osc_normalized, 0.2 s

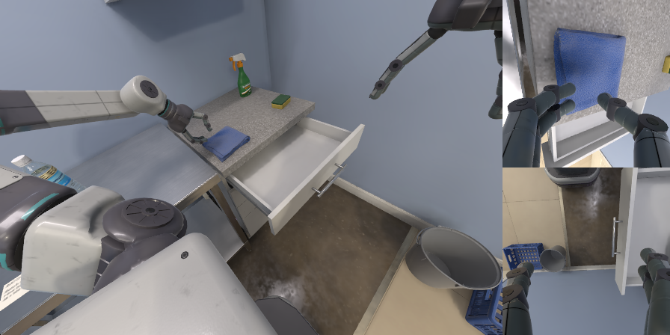R 557 97 1151, 0 0 -100, 0 100 0, 126, tips 0 -75 146, 12 74 147, -12 74 147. L 364 636 976, 50 1 -87, 87 1 50, 26, tips 0 22 145, 12 -21 147, -12 -21 147. Camera 184 74 1320, 36 60 -72, 73 -66 -18

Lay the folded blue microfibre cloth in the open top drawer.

[0.000, 0.000, 0.000, 0.000, 0.000, 0.000, -1.00, 0.000, 0.000, 0.000, 0.000, 0.000, 0.000, 0.000, 0.000, 0.000, 0.067, 0.002, 0.071, -0.009, 0.206, 0.000, 0.58, 0.000, 0.000, 0.000, 0.000, 0.000, 0.000, 0.000, 0.000, 0.000]
